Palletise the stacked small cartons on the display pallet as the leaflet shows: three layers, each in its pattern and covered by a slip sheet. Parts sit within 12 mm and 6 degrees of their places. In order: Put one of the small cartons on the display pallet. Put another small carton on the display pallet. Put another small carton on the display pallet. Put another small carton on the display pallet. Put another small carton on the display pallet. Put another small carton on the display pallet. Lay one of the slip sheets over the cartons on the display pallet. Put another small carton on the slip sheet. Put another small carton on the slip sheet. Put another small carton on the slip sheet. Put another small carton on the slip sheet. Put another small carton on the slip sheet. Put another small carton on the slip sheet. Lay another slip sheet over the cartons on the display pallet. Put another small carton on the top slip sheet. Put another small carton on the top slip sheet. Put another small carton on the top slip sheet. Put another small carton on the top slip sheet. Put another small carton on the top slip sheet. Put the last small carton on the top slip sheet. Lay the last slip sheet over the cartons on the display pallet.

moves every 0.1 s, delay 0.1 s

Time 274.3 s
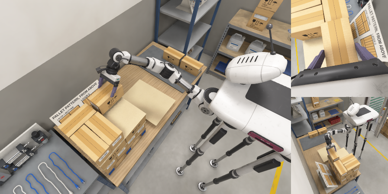C556 R442697390465582454421500561095e537698435

hold
R494507500
R488514499
R488518498500499500500
R493517497
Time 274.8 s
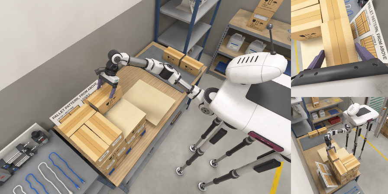C556 R439701389465582454421500561095e535699434

R498512498
R500508499500500500514
R501504500500500500505
hold
hold
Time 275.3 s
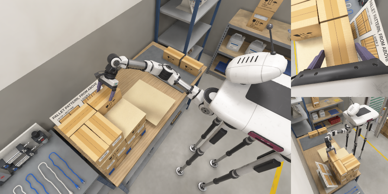C556 R438706389465582454420500561103e535703435

R500500500500500500495
hold
hold
hold
R500500500500500500495
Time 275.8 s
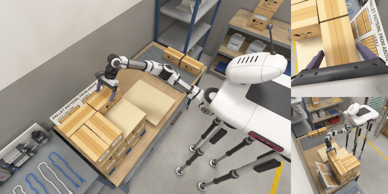C556 R438706389465582454420500561104e535703435

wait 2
R500491500500500500505
R500481500
R500474499
R501475501
R505481507
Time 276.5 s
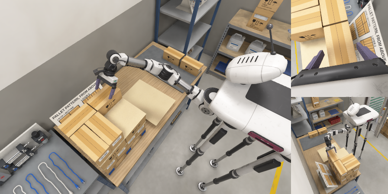C556 R438698389465582454420500560103e534699432

R511488516500501500511
R521499529
R529507539e522514542
R533512545
R533513546
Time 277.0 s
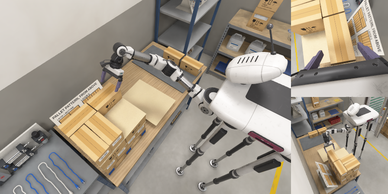C556 R450697404464582455421499561110e543700445

R533514546500503499500
R533515546500506499500
R533515546499510499500
R532515547499514500500
R532515547500516500500
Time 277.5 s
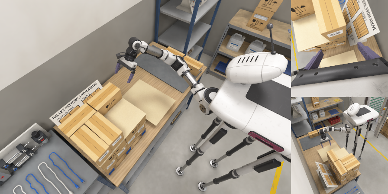C556 R465703425460582459428500570110e559707461

R532516547500517499500e545518525
R532516547500518499500
R532517547500518499500
R532517547500518500500
R532517547500518500500
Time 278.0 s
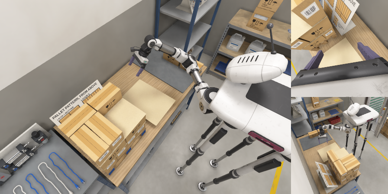C556 R482712450449582474454500589110e583715473

R532518547500518500500
R532518546500518499500
R533519546500518499500
R533519546500518500500e538515502
R533520547500518500500e536516500
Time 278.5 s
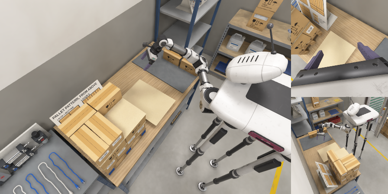C556 R499721474443582492486500599110e606722477

R533520546500518500500e533515498
R533520546500519499500
R533521546501519499500
R534521545501518500500
R534521545500518500500
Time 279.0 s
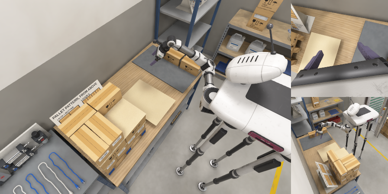C556 R516732498444582511519500598110e624730475

R534522545500518500500
R534521545500518499500
R535521545500518499500
R535521546501518500500
R534521545501516500500
